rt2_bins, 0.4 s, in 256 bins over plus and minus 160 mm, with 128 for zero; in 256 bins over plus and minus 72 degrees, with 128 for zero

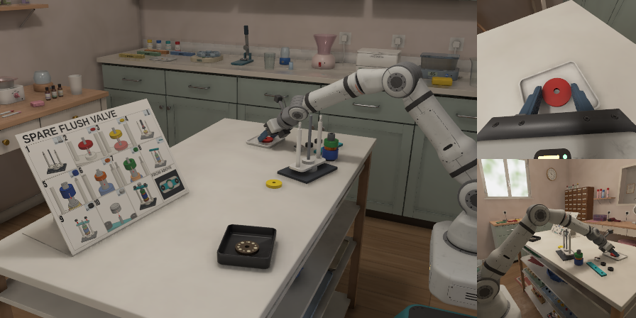R 794 -250 22, 64 -37 -67, -50 -86 0, 53. Base. Camera 261 1426 597, 34 -87 -35, -93 -36 0

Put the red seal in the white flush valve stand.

0 127 128 144 128 128 128 154 128 128 128
